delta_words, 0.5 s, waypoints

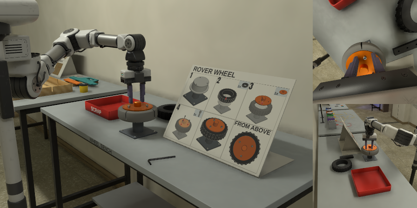R -80 313 1267, 1 100 0, 90 -1 45, 38. Base. Camera 438, 0 25 97, 100 0 0

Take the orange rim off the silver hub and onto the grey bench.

R up 17 near 2 cw 5 open 2 B500500500
